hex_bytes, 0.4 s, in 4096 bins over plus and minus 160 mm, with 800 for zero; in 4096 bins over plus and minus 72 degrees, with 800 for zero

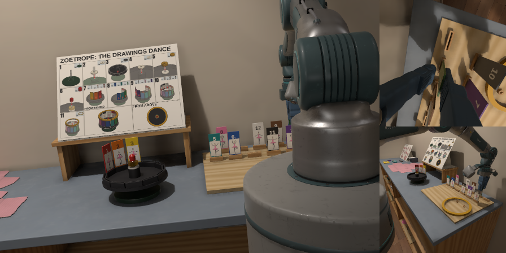R 325 393 1459, 0 100 -1, -1 -1 -100, 15. Base. Camera 1213, -3 23 97, 99 11 0

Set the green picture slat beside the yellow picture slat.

8067FB856800800800D55800800800
